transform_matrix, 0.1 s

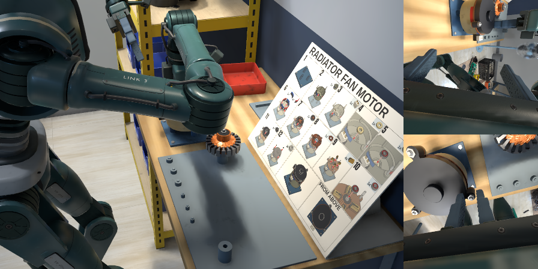R 372 -25 125, 0 0 -100, -7 -100 0, 20. L 302 217 178, 19 -79 -59, -24 -62 75, 110. Base. Camera 139 -965 711, 24 78 -57, 96 -29 1
right matrix: 0.998 -0.068 -0.005 0.372 -0.068 -0.998 0.002 -0.025 -0.005 -0.001 -1.000 0.125; gripper: 0.020
left matrix: 0.953 -0.236 0.188 0.302 0.002 -0.618 -0.786 0.217 0.301 0.750 -0.589 0.178; gripper: 0.110
base: 0.000 0.000 0.000

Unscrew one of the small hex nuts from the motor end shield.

right matrix: 0.998 -0.067 -0.004 0.371 -0.067 -0.998 0.002 -0.025 -0.004 -0.001 -1.000 0.122
left matrix: 0.954 -0.235 0.188 0.302 0.002 -0.618 -0.786 0.217 0.301 0.750 -0.589 0.178
